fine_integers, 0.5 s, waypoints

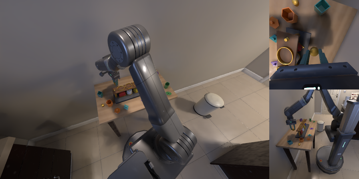R 44 590 932, 0 0 -100, -9 100 0, 31. Base. Head 54 52. Camera -128 64 1519, 36 49 -79, 81 -58 0
4409,58952,93185,1352,-31377,-58,3065,0,0,0,9505,9148

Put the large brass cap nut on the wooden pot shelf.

1419,54418,98900,15065,-27578,-61,2052,19,-9,-6,9503,9147
